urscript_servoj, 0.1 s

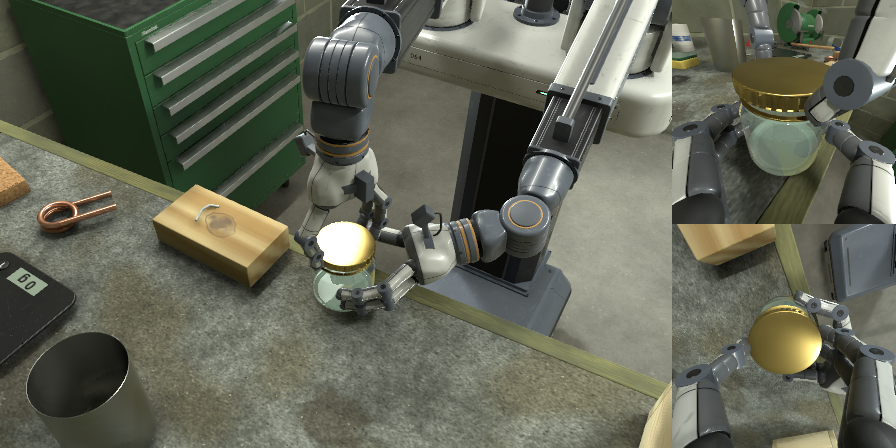R joints -15 98 238 0 -98 -149, 679 1 94, 0 0 -100, -96 27 0, 70, tips 0 -44 145, 12 43 146, -12 44 146. L joints 2 72 77 89 -50 -13, 678 3 38, 63 -75 -21, -76 -64 0, 76, tips 0 48 145, 12 -46 147, -12 -45 146. Torso joints 703. Camera 1131 292 645, -60 -40 -69, -54 84 -1
servoj([-0.2660, 1.7182, 0.238, -0.0018, -1.7180, -2.6062]) # right
rq_move(113) # right
set_thumb([0.000, -0.044, 0.145]) # right
set_index([0.012, 0.043, 0.146]) # right
set_middle([-0.012, 0.044, 0.146]) # right
servoj([0.0330, 1.2594, 0.077, 1.5536, -0.8755, -0.2334]) # left
rq_move(101) # left
set_thumb([0.000, 0.048, 0.145]) # left
set_index([0.012, -0.046, 0.147]) # left
set_middle([-0.012, -0.045, 0.146]) # left
set_torso([0.703])

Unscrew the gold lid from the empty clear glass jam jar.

servoj([-0.2669, 1.7181, 0.238, -0.0022, -1.7187, -2.7852]) # right
rq_move(142) # right
set_thumb([0.000, -0.007, 0.135]) # right
set_index([0.012, 0.014, 0.141]) # right
set_middle([-0.012, 0.014, 0.141]) # right
servoj([0.0314, 1.2593, 0.077, 1.5535, -0.8746, -0.2348]) # left
rq_move(131) # left
set_thumb([0.000, 0.011, 0.137]) # left
set_index([0.012, -0.015, 0.142]) # left
set_middle([-0.012, -0.014, 0.141]) # left
